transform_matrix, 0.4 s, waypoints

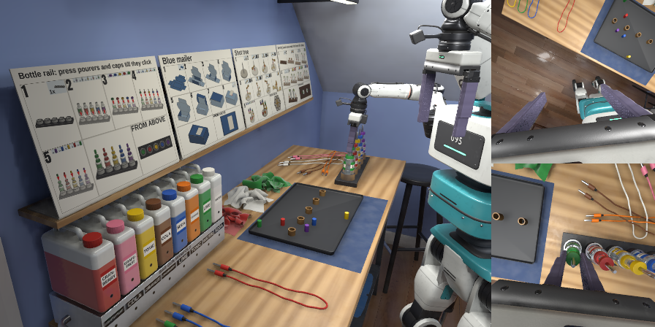R 232 -553 1047, 8 -5 -100, -53 -85 0, 30. L 331 173 1338, 0 0 -100, 0 -100 0, 128. Base. Camera 886 967 1548, -11 -93 -34, -99 12 0
right matrix: 0.846 -0.527 0.076 0.232 -0.525 -0.850 -0.046 -0.553 0.089 -0.001 -0.996 1.047; gripper: 0.030
left matrix: 1.000 0.001 0.000 0.331 0.001 -1.000 -0.001 0.173 0.000 0.001 -1.000 1.338; gripper: 0.128
base: 0.000 0.000 0.000

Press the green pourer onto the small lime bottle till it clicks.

right matrix: 0.846 -0.527 0.076 0.232 -0.525 -0.850 -0.047 -0.552 0.090 0.000 -0.996 1.040; gripper: 0.046
left matrix: 1.000 0.001 0.000 0.331 0.001 -1.000 -0.001 0.173 0.000 0.001 -1.000 1.337
